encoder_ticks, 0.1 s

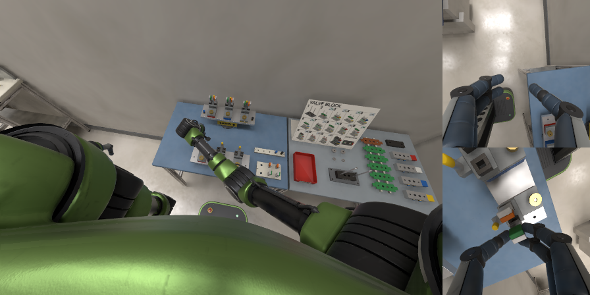R joints -53 32 61 -35 -82 -103, 481 222 170, -5 5 -100, -93 37 6, 11, tips 0 -16 145, 12 17 146, -12 9 144. L joints 79 0 133 47 -109 111, 237 570 337, 11 23 -97, 98 -19 7, 41, tips 0 30 145, 12 -29 146, -12 -29 147. Torso joints 837. Base. Camera 93 14 962, 43 8 -90, 19 -98 0
1446,2408,2743,1651,1116,874,11,0,-16,145,12,17,146,-12,9,144,2945,2046,3559,2585,805,3309,41,0,30,145,12,-29,146,-12,-29,147,837,0,0,2048

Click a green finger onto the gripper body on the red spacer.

1446,2406,2752,1651,1110,871,0,0,-11,143,12,8,144,-12,9,144,2946,2047,3559,2586,805,3310,41,0,30,145,12,-28,146,-12,-29,147,837,0,0,2048
